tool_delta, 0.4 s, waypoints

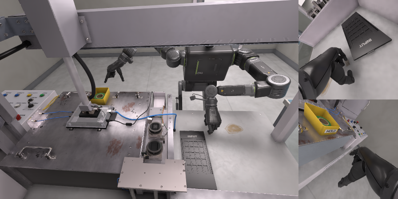R -269 537 900, -16 99 -6, -93 -17 -33, 72, tips 15 -12 123, 15 105 124, 6 44 74, -10 40 66, -21 39 59. L 292 722 608, 0 100 1, 1 -1 100, 22, tips 16 -21 106, 17 -73 108, 6 -43 74, -10 -41 66, -21 -39 60. Camera 1488, -4 62 78, 100 6 0

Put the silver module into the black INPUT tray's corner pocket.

R500500500500500500501t501500501i500500500m500500499r500500500l500500500 L491481509501500499501t500500500i499500500m500500500l500500500
